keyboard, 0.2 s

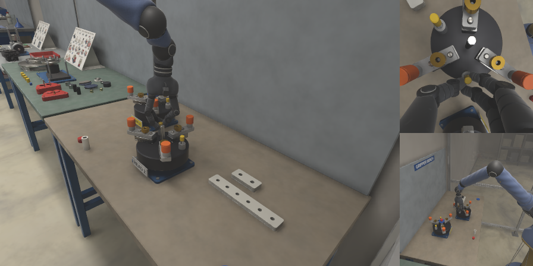R -123 412 819, -5 100 -5, -98 -6 -21, 0, tips 0 -11 175, 15 15 179, -15 -2 172. Base. Camera 540, 2 48 88, 100 -5 0

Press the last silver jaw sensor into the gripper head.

> r1 s1 thumb 0 -17 9 index 0 20 9 middle 0 6 3
